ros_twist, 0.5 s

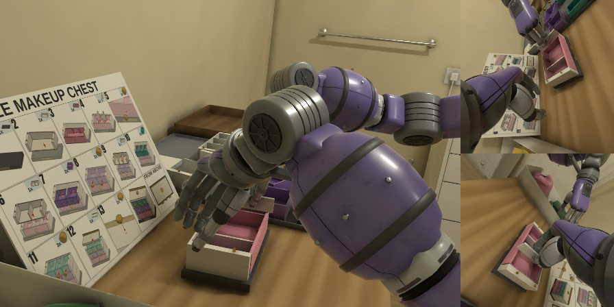R 650 -1 101, 29 2 -96, -7 100 0, 0, tips 15 39 124, 23 53 125, 7 54 125, -10 44 56. L 673 206 128, 39 18 -90, -42 91 0, 36, tips 15 -21 124, 21 -73 125, 4 -72 125, -13 -72 121. Base. Camera 500 728 426, 24 -92 -32, -95 -28 9

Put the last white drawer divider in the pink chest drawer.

right_twist: {linear: {x: 0.023, y: 0.037, z: -0.018}, angular: {x: 0.00, y: 0.00, z: 0.00}}
right_gripper: {position: 0.000}
right_thumb: {thumb_x: 0.000, thumb_y: 0.000, thumb_z: 0.000}
right_index: {index_x: 0.000, index_y: 0.000, index_z: 0.000}
right_middle: {middle_x: 0.000, middle_y: 0.000, middle_z: 0.000}
right_ring: {ring_x: 0.000, ring_y: 0.000, ring_z: 0.000}
left_twist: {linear: {x: 0.000, y: 0.000, z: 0.000}, angular: {x: 0.00, y: 0.00, z: 0.00}}
left_gripper: {position: 0.036}
left_thumb: {thumb_x: 0.000, thumb_y: 0.000, thumb_z: 0.000}
left_index: {index_x: 0.000, index_y: 0.000, index_z: 0.000}
left_middle: {middle_x: 0.000, middle_y: 0.000, middle_z: 0.000}
left_ring: {ring_x: 0.000, ring_y: 0.000, ring_z: 0.000}
cmd_vel: {linear: {x: 0.000, y: 0.000}, angular: {z: 0.000}}
